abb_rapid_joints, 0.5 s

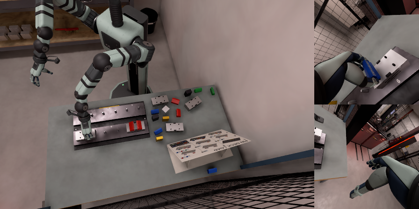R joints 153 19 32 109 38 -9 -9, 539 -160 1178, 0 0 -100, 100 0 0, 81, tips 13 -10 103, 18 89 104, 3 90 105, -11 90 102. L joints 119 -12 10 78 35 -15 44, 622 182 994, 1 0 -100, -70 -72 0, 50, tips 13 -8 105, 18 -71 105, 3 -71 105, -11 -64 102. Torso joints 821. Base. Camera 689 636 2129, -38 -17 -91, -56 82 8
T_ROB_R: MoveAbsJ [152.5,19.3,32.4,108.8,37.7,-9.3,-8.7], vmax, fine, tool0;
T_ROB_R: g_MoveTo 80.6;
T_ROB_R: Set_thumb [12.5,-10.3,103.3];
T_ROB_R: Set_index [17.7,89.0,104.3];
T_ROB_R: Set_middle [3.3,89.6,105.3];
T_ROB_R: Set_ring [-10.5,89.9,102.2];
T_ROB_L: MoveAbsJ [119.3,-12.4,9.6,78.4,35.4,-15.4,43.8], vmax, fine, tool0;
T_ROB_L: g_MoveTo 50.3;
T_ROB_L: Set_thumb [12.7,-8.1,104.6];
T_ROB_L: Set_index [17.6,-70.7,105.3];
T_ROB_L: Set_middle [2.9,-71.2,104.9];
T_ROB_L: Set_ring [-10.6,-64.0,102.5];
Set_torso [821.4];
Set_base [0.0,0.0,0.0];

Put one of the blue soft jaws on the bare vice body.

T_ROB_L: MoveAbsJ [117.4,-13.0,9.2,77.1,35.4,-16.0,43.2], vmax, fine, tool0;
T_ROB_L: g_MoveTo 35.0;
T_ROB_L: Set_thumb [13.7,-35.1,99.6];
T_ROB_L: Set_index [17.6,-54.7,103.3];
T_ROB_L: Set_middle [3.3,-61.5,103.1];
T_ROB_L: Set_ring [-10.7,-64.7,102.4];
Set_base [-0.1,-0.1,0.0];
